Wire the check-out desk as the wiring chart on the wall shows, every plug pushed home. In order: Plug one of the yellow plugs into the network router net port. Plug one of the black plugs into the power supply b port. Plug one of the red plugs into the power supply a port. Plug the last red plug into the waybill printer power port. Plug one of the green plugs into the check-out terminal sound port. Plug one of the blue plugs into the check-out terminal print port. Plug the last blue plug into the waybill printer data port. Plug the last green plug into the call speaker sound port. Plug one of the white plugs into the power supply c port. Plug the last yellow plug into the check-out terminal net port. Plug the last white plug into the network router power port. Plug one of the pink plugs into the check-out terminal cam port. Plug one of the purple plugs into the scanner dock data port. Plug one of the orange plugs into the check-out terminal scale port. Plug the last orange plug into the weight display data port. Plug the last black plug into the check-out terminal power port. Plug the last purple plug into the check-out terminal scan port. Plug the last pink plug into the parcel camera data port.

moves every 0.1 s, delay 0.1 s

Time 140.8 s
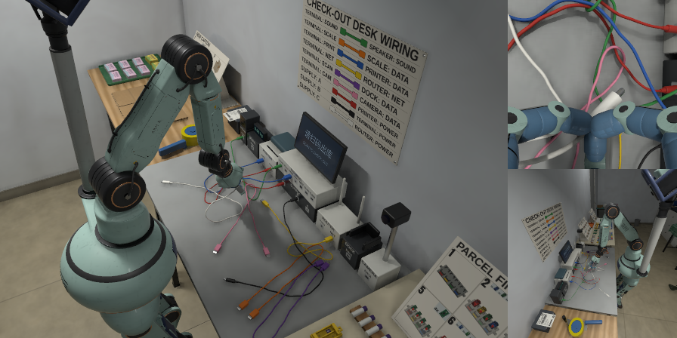C539 R488753538528586544596474490001t500491633i507503629m494506634e459614501

R531504462500518500500
R531504462500517500500
R532505464499517499500
R535507468499516499500
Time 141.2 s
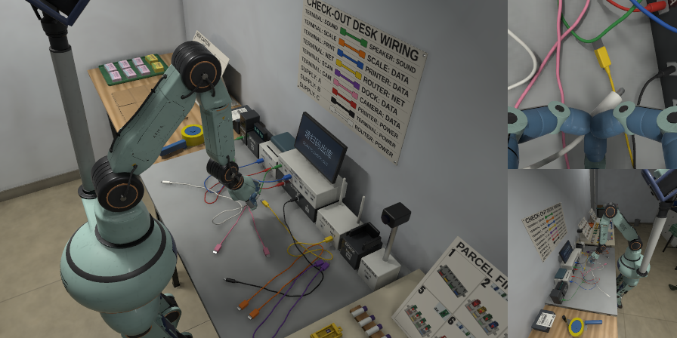C539 R502755521538586535590475464001t500491633i507503629m494506634e466615494

R540511482500514499500
R543515497500513499500
R539519507499511499500
R533522512499509499500
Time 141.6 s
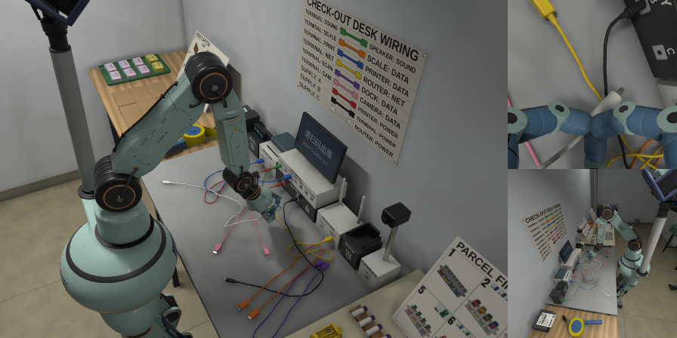C539 R519760512545585526580474445001t500491633i507503629m494506634e473621491

R525520513500506500500
R520517512500503500500
R516511510
R512505508
